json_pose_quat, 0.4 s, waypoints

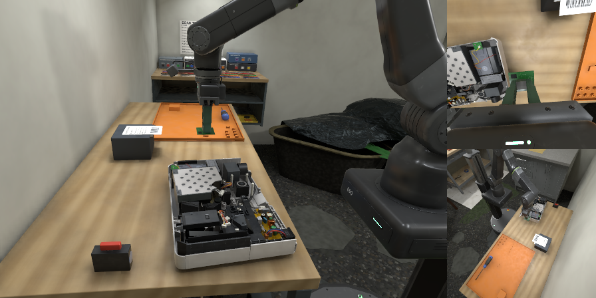R 562 -170 133, 0 0 -100, 9 -100 0, 20. Camera 566 523 379, -7 -91 -41, -100 6 5
{"arm": {"position": [0.562, -0.170, 0.133], "rotation": [0.000, 0.999, 0.046, -0.002], "gripper": 0.020}}

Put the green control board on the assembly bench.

{"arm": {"position": [0.653, -0.249, 0.066], "rotation": [0.000, 1.000, 0.029, -0.001], "gripper": 0.000}}
